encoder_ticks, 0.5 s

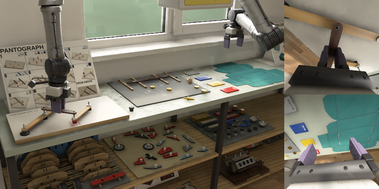R joints -36 17 35 133 34 -106 -12, 165 -447 189, 0 0 -100, 0 -100 0, 94. L joints -18 91 -79 90 -78 -11 35, 0 653 76, 4 5 -100, 73 -68 0, 21. Torso joints 501. Base. Camera -1130 929 600, 80 -47 -38, -50 -87 2
1644,2244,2446,3556,2430,839,1908,94,1838,3078,1144,3071,1165,1927,2448,21,501,0,0,2048

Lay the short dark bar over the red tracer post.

1644,2244,2446,3556,2430,840,1908,94,1840,3057,1148,3047,1151,1933,2458,0,501,0,0,2048
